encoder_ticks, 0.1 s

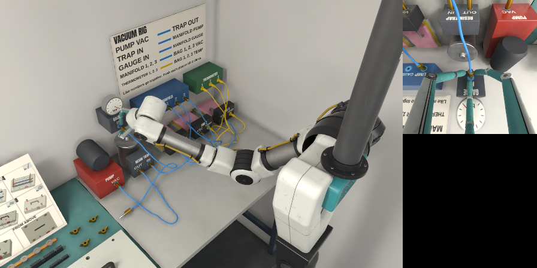R joints 39 -6 -29 78 -13 -75 -25, 803 -39 230, 73 -5 -68, 40 84 37, 25, tips 0 -18 199, 18 10 200, -15 8 200. Torso joints 532. Base. Camera -149 555 1101, 51 -57 -64, -74 -67 0
2488,1975,1715,2937,1900,1190,1762,25,0,-18,199,18,10,200,-15,8,200,532,0,0,2048

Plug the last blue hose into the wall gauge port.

2484,1976,1713,2940,1895,1197,1766,25,0,-19,199,17,9,199,-17,10,199,532,0,0,2048
